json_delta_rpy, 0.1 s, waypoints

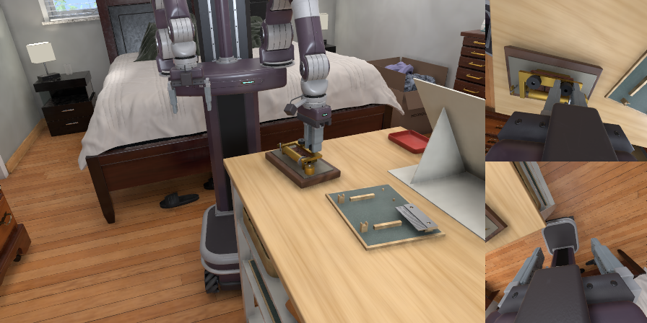R 336 -113 184, 0 0 -100, 0 -100 0, 94. L 469 235 81, 0 0 -100, 92 39 0, 23. Base. Camera 1370 23 505, -89 0 -45, 4 100 -7

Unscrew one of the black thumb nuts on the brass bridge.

{"right": {"position": {"x": -0.9, "y": 0.1, "z": 0.3}}, "left": {"position": {"x": -0.1, "y": -0.3, "z": 0.6}, "rotation": {"roll": 0.0, "pitch": 0.1, "yaw": 52.1}, "grip": 0.13}, "base": {"forward": 0.1, "left": 0.6, "turn_left": -0.1}}
